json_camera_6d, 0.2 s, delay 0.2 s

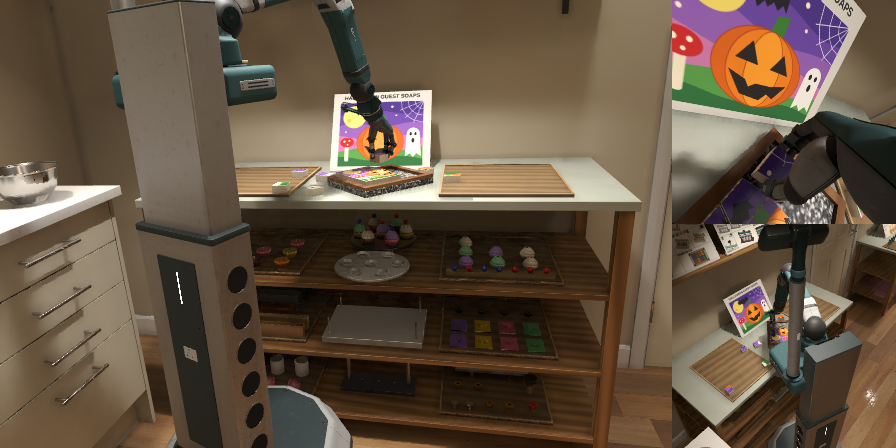R 144 -231 1723, -7 95 29, 77 -14 62, 40, tips 15 19 124, 21 74 125, 4 74 125. Base. Camera 402, -6 -95 -31
{"arm": {"position": [0.144, -0.231, 1.723], "rotation": [-0.634, -0.267, 0.726, 0.770, -0.138, 0.622], "gripper": 0.040, "thumb": [0.015, 0.019, 0.124], "index": [0.021, 0.074, 0.125], "middle": [0.004, 0.074, 0.125]}, "base": [0.000, 0.000, 0.000]}

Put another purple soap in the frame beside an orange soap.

{"arm": {"position": [0.145, -0.217, 1.725], "rotation": [-0.634, -0.266, 0.726, 0.770, -0.138, 0.622], "gripper": 0.025, "thumb": [0.016, 0.026, 0.123], "index": [0.021, 0.070, 0.124], "middle": [0.004, 0.071, 0.125]}, "base": [0.000, 0.000, 0.000]}
